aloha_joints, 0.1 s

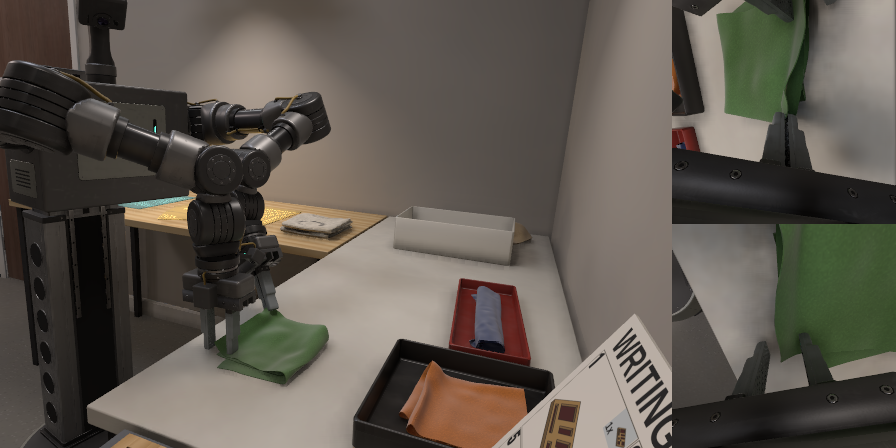R joints 95 10 -114 79 -67 7 58, 585 -116 795, 4 1 -100, 98 21 4, 35. L joints 97 5 -117 102 -55 -34 81, 580 9 823, 57 -17 -80, -79 17 -59, 2. Torso joints 652. Base. Camera 1117 -581 1161, -55 81 -22, 82 57 5
[1.701, 0.083, -2.042, 1.783, -0.960, -0.590, 1.413, 0.02, 1.665, 0.182, -1.990, 1.386, -1.170, 0.126, 1.005, 0.32, 0.652, 0.000, 0.000, 0.000]

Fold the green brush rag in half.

[1.702, 0.084, -2.041, 1.782, -0.960, -0.587, 1.412, 0.00, 1.661, 0.225, -1.981, 1.496, -1.128, 0.000, 1.065, 0.31, 0.651, 0.000, 0.000, 0.000]
